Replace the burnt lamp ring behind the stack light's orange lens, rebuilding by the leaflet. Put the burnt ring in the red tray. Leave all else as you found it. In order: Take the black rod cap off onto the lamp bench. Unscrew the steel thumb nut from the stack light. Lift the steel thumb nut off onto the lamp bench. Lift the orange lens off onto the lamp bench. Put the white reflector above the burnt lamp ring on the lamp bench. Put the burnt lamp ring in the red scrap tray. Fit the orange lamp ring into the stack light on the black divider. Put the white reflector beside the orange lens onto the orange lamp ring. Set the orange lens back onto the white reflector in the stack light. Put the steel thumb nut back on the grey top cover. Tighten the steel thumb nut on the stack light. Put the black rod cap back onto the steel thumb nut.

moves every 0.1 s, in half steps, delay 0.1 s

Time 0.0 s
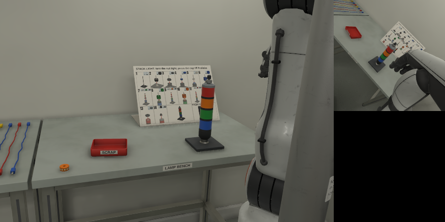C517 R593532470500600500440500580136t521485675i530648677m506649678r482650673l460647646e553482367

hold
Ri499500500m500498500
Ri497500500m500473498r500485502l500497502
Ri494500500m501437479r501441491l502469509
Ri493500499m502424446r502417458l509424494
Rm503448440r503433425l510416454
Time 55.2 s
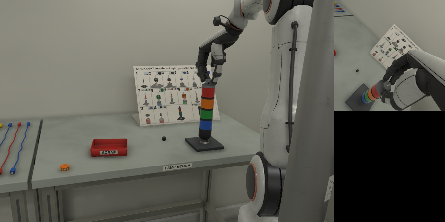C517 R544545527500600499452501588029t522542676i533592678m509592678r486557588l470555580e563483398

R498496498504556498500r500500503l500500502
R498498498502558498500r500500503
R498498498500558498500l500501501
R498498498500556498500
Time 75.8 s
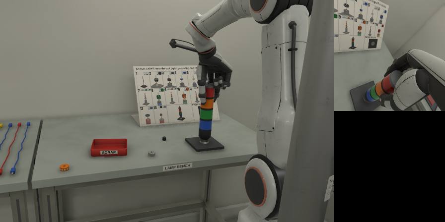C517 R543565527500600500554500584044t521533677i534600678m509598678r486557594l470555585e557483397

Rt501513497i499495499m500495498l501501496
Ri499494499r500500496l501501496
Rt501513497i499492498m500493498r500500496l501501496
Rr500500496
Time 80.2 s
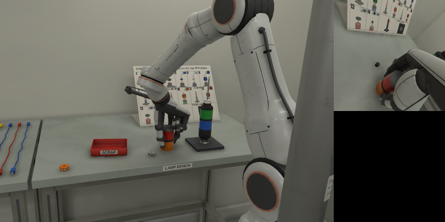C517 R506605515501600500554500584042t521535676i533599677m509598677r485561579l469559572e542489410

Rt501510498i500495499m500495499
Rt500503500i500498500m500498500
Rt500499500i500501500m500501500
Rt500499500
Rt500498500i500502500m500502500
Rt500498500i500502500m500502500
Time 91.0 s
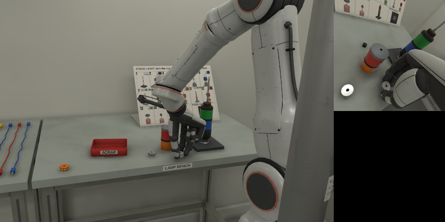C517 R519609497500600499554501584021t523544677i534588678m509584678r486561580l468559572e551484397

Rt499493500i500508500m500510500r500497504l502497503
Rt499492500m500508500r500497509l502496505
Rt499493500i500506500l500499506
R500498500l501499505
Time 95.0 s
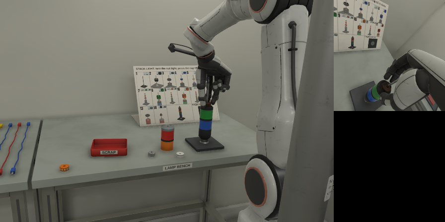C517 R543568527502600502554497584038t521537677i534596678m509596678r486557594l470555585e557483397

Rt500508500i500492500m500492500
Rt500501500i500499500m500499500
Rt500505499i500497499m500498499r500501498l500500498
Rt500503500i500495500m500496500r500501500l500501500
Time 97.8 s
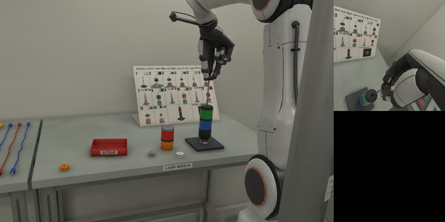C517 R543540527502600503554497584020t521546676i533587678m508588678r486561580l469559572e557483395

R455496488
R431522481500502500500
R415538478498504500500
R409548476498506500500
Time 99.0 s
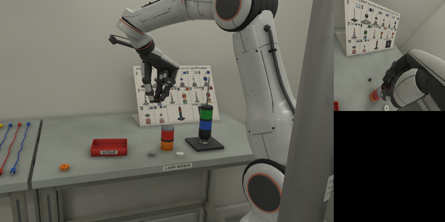C517 R492564514502600501562498579020t521546676i533587678m509588678r486561580l469559572e542487404

R413554476498504502500
R415556478500504504500
R415556478500506504500
R417556476498506502500
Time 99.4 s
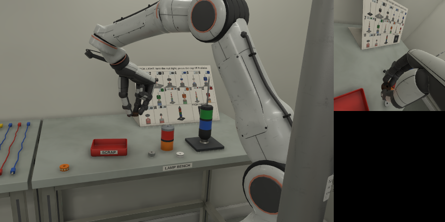C517 R472576509501600501565498576020t521546676i533587678m509588678r486561580l469559572e530493409

R417558478498504502500
R421560478
R429558481500502502500
R451546488
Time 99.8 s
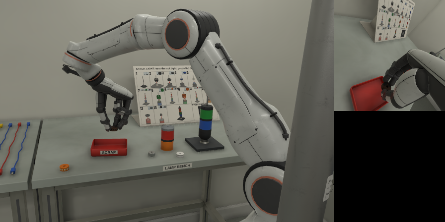C517 R454590504502600500567499574020t521546676i533587678m509588678r486561580l469559572e517502414

R474534493
R492514498
hold
hold
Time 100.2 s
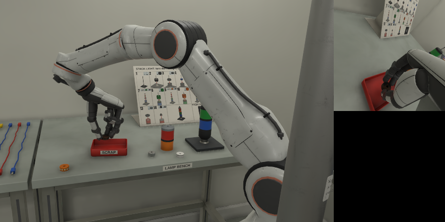C517 R448596503501600500568499574020t521546676i533587678m509588678r486561580l469559572e511508416

R504498500500500502500
hold
hold
hold
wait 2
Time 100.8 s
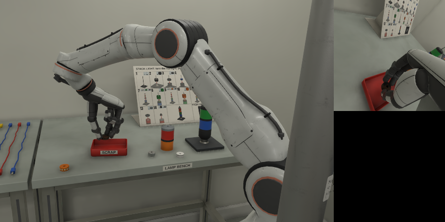C517 R449596503500600500568500574020t521546676i533587678m509588678r486561580l469559572e511507415

R504498502
hold
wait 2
R512514497
R518532495
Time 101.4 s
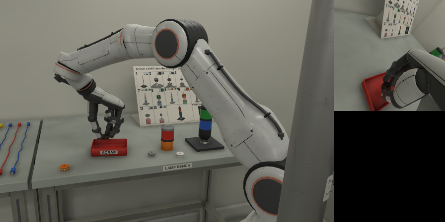C517 R449596503500600500568500574020t521546676i533587678m509588678r486561580l469559572e511507416

R516546497
R508550498
R502538498
R502522498
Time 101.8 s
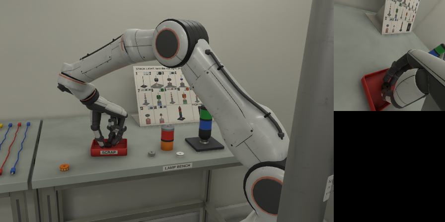C517 R451605502501600500568500574020t521546676i533587678m509588678r486561580l469559572e511508416

hold
hold
R502498500
hold
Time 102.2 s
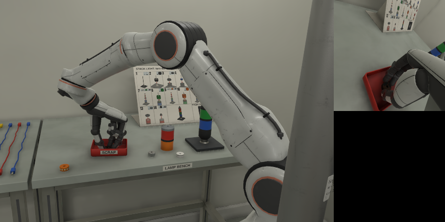C517 R451608502500600500568499574020t521546677i533586678m509588678r486561580l469559572e511508416

hold
hold
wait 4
Rt500511497
Rt500505499i500497499m500497499
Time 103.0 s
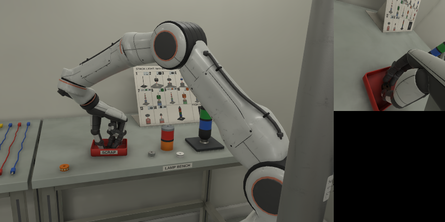C517 R451608502501600500568500574020t521546677i533586678m509588678r486561580l469559572e511508416

Rt501500500i500501500m500501500
Rt500499500r501500500l499500500
Rt500499500i500502500m500502500
Rt500498500i500502500m500502500
Rt500497500i500504500m500503500r499500500l501500500
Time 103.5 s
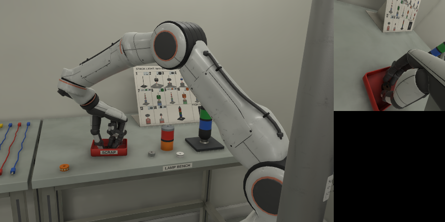C517 R451608502501600500568500574024t521544677i534588678m509590678r487561580l468559572e511508416

Rt500496500m500503500
Rt500496500m500501500
hold
hold
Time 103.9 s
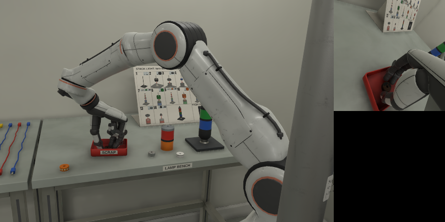C517 R451608502500600500568500574031t521539677i534592678m509593678r486561580l468559572e511508416

R502488500
R502476500
R500450496t500498500i500504500m500502500r500499502l501498505
R496424490500496500500t500499500m500503500r500497509l501498504
R481418471500492500500r500497509l501498508
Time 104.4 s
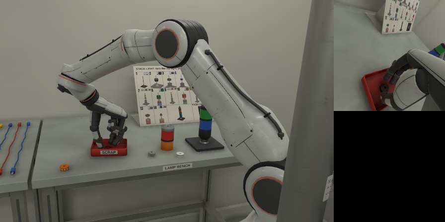C517 R451603502500600500568500574033t521538677i534593678m509593678r486560580l469558573e512507415

R462432448498492500500r500499503l500499505
R447460427498490500500r500500503l500500504
R442484419500490500500r500500503l500500502
R438504415500490500500r500501504l501500502
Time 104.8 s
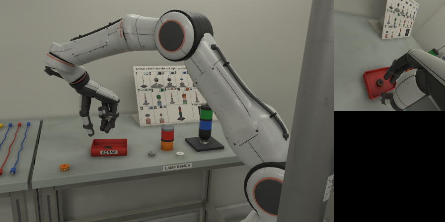C517 R443588492500600500563500578036t521538677i534596678m509595678r486558588l469556581e513503409

R438512415498490500500r500500503l501500502
R440520417498492502500r500500503
R445524423498492502500r500499502l500499501
R459528442498492502500l500499501
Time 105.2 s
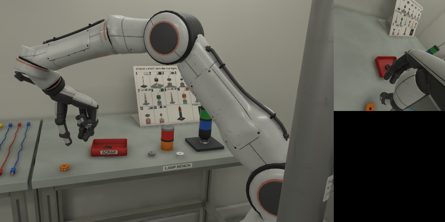C517 R429591474500600500557500582036t521538677i534596678m509595678r486558593l470556583e507504402

R476530465
R491522484498498502500
hold
hold
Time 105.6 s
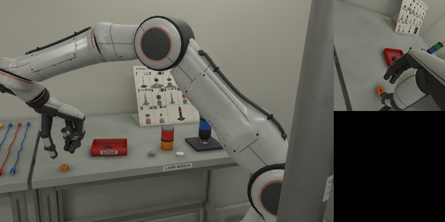C517 R423597465500600500554500584036t521538677i534596678m509595678r486557594l469555584e504507400

hold
hold
R504516500
R506536500
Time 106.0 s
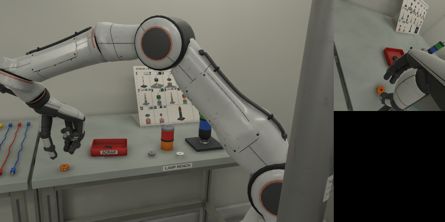C517 R423597464500600499554501584036t521538677i534596678m509595678r486557594l469555584e504506400

R508548500
R508546498
R506534498
R504520498
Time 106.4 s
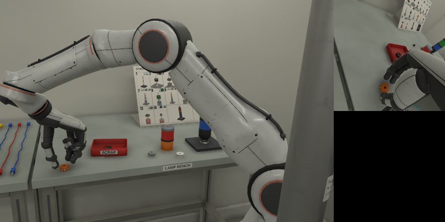C517 R424606464500600499554501584036t521538677i534596678m509595678r486557594l469555584e502508400

R502508500
hold
hold
Rt500506500i500494500m500495500
Rm500490500
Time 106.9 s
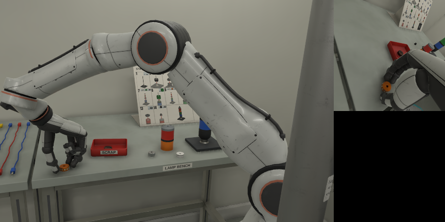C517 R424609465499600500554501584036t521538677i533595678m509595678r486557594l469555584e502508401

Rt500505500i500494500m500495500
Rt500505500i500494500m500495500
hold
Rt501506498i500496499m500497499r500500499l501500499
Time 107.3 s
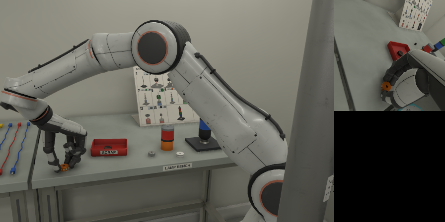C517 R424609465499600500554501584023t521544677i534589679m509587678r486557594l469555584e502508401

Rt501512496i499494497m500495497r500500496l501501496
Rt502517495i498492497m500493497
Rt502517495i498491497m500493497r500500496l501501496
Rt502517495i498490497m500492497r500500496l501501497
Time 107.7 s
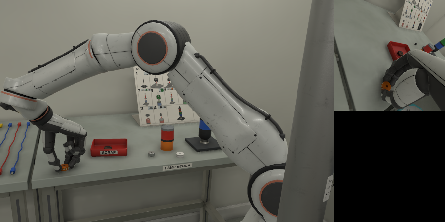C517 R424609465499600500554501584020t521546676i534588678m509586677r486557590l470556581e502508401

Rr500500496l501501497
Rr499501496l500501497
Rt501517495r499501496l500500497
Rr500501496l500501497
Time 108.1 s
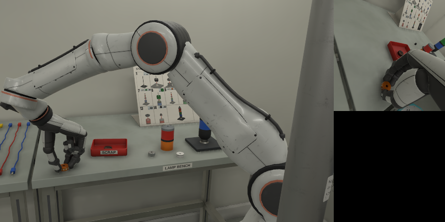C517 R424609465499600500554501584019t522546676i533588678m509586677r486557586l470558577e502508401

hold
Rr500501497l500501497
hold
R504494498t501515496i499491498m499493498r499502498
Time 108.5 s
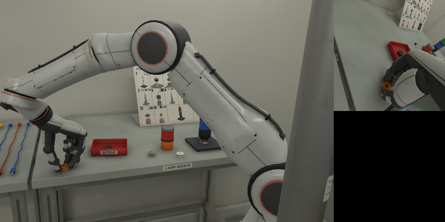C517 R424609465499600500554501584019t521546676i533588678m509586677r486558581l469559573e502508401

R504482498t501514496i499492498m499494498
R510460504t501511497i499493498m500495498r499502499
R522438511t500508498i499495499m500497499r500502499
R541428520
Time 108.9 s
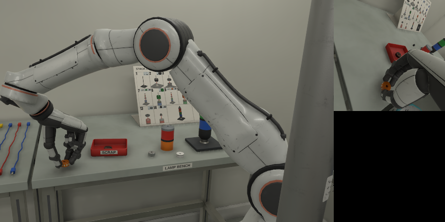C517 R425604465499600499554501584020t521546676i534588678m509585678r486560580l469559572e503507400

R561426529
R574430535
R582434540t501510497i499494498m500496498
R582440542t501511497m500495498
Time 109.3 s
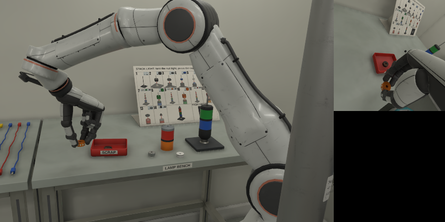C517 R438588472499600499554501584020t521545676i534588678m509586678r486561579l469559572e515498400

R584444542t501512497i499493498
R586448542
R588448544i499494498
R588448544
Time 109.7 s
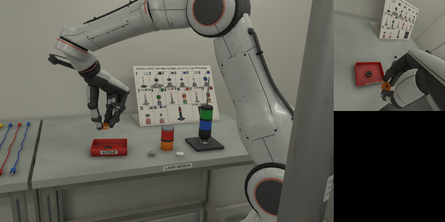C517 R454578480499600499554502584020t521545676i534588678m509585677r486561579l469559572e528490398

R588450544
R588452544
R590452544502500496500
R590452544
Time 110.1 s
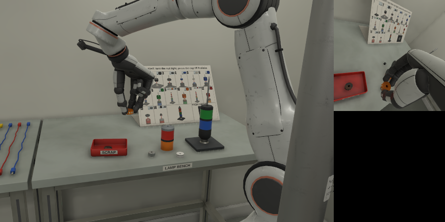C517 R475566492499600499554502584020t521545676i534588678m509585678r486561579l469559572e540486396

R590456544
R590456544
R588456544
R590454544
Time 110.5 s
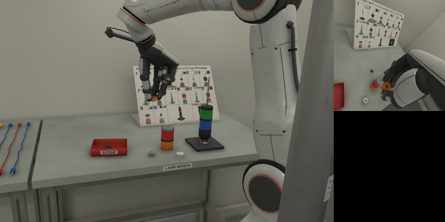C517 R495556501500600499554501584020t521545676i534588678m509585678r486561579l469559572e548483394

R590456546
R590456546
R590458544
R590456544
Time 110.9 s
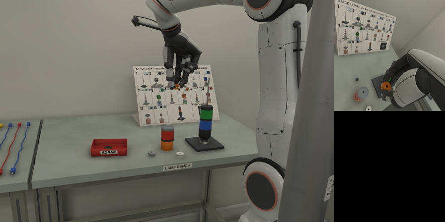C517 R514547512499600499554501584020t521545676i534588678m509585678r486561579l469559572e553482393

R590460544
R590464544
R588468544
R574476537
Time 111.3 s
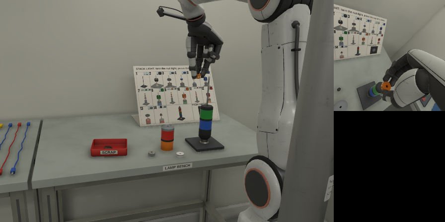C517 R534539522499600498554502584020t521545676i534588678m509585678r486561579l469559572e556483394

R551492524
R527502513
R510500504
Rt500509497i499495498m500496498
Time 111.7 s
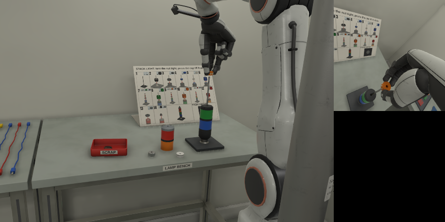C517 R543537527499600499554502584020t521545676i534588678m509585678r486561579l469559572e557483398

Rt500508498i499496499m500497499
R500498498502500498500
hold
hold
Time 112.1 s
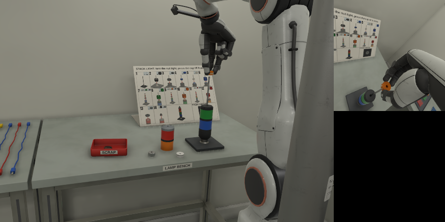C517 R544537527500600500554500584021t521545676i534588678m509586678r486561579l469559572e557483397

hold
R500500498
R500502496
hold
R500498498
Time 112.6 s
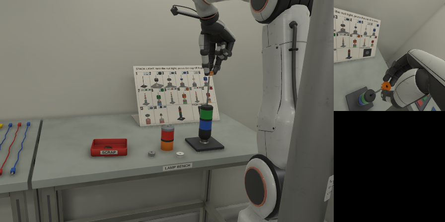C517 R543537527501600500554500584021t521545676i534588678m509586678r486561579l469559572e557483397

hold
hold
R500500498
R500502498
R502506498
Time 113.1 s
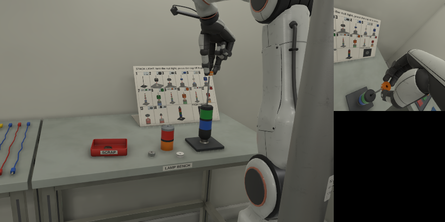C517 R543537527501600500554500584021t521545676i534588678m509586678r486561579l469559572e557483397

R502508498
R502508498
R500508498
R500508498
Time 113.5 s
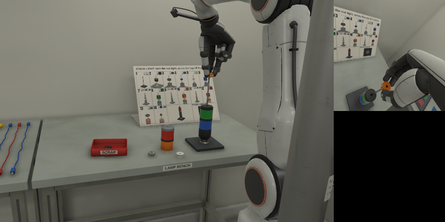C517 R543539527501600500554500584021t521545676i534588678m509586678r486561579l469559572e557483397

hold
hold
hold
R502516500
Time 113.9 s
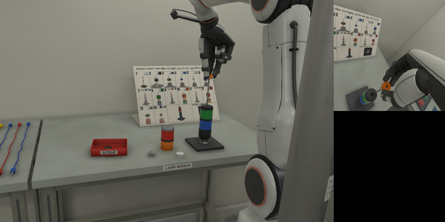C517 R543541527501600500554500584020t521545676i534588678m509586678r486561579l469559572e557483397

R502536500
R500556498
R500566498
R500570498
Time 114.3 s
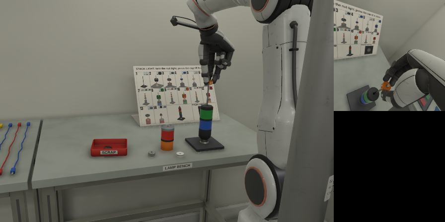C517 R543548527501600500554500584020t521545676i534588678m509586678r486561579l469559572e557483397

R500570498t501510497i499494498m500496498
R500562498t501511497m500495498
R500548498
R500530498
